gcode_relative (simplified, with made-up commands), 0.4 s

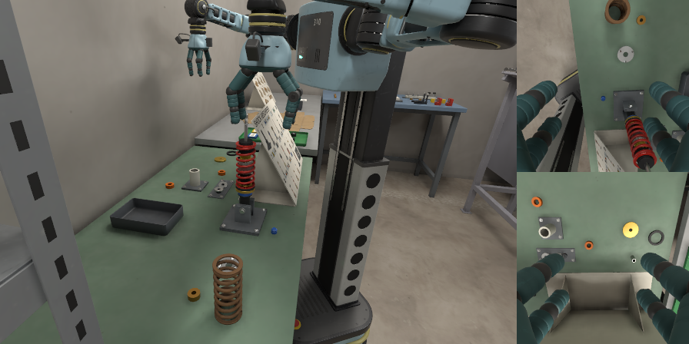R 399 -380 408, 0 0 -100, -48 -87 0, 64, tips 19 -40 131, 19 40 131, -19 40 131, -19 -40 131. L 379 340 393, 0 0 -100, 84 -55 0, 77, tips 19 47 131, 19 -47 131, -19 -47 131, -19 47 131. Base. Camera 550 828 511, -29 -87 -40, -95 31 3

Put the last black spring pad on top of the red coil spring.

T1 G91 G1 X-33.7 Y-36.9 Z-82.5 A0.4 B0.2 C-12.4 S64.6
T2 G91 G1 X-0.2 Y-0.4 Z0.2 A0.0 B0.0 C0.0 S77.3
